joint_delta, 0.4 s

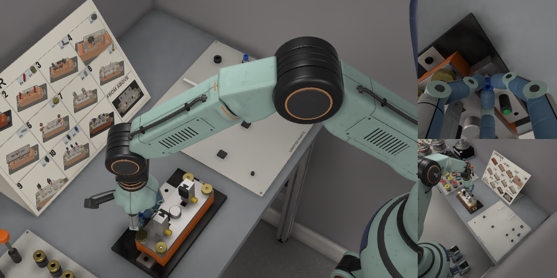R joints -31 42 81 -6 51 98, 490 299 62, 0 -2 -100, 45 -89 2, 9, tips 0 -12 146, 11 6 146, -11 7 146. Torso joints 287. Base. Camera 47 704 1153, 32 -49 -81, -83 -56 0

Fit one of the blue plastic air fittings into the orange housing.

R500500500500500500506t500496501i502501500m497502500 B500500500
